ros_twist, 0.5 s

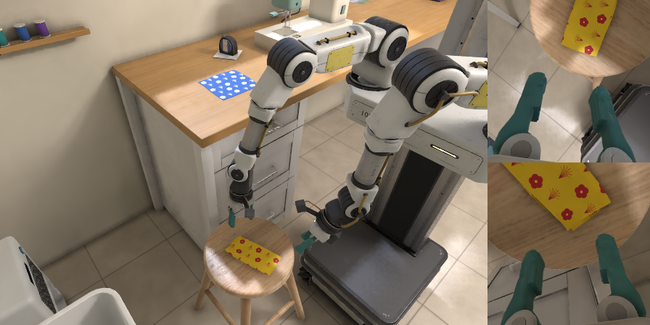R 455 -273 550, 10 9 -99, 99 -15 8, 52. L 403 -67 603, 39 -33 -86, -89 -39 -25, 43. Camera 846 219 1332, -48 -58 -66, -77 64 -1

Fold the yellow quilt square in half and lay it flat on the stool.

right_twist: {linear: {x: -0.010, y: 0.020, z: 0.078}, angular: {x: 0.15, y: -0.16, z: 0.18}}
right_gripper: {position: 0.058}
left_twist: {linear: {x: 0.000, y: 0.000, z: 0.000}, angular: {x: 0.00, y: 0.00, z: 0.00}}
left_gripper: {position: 0.043}
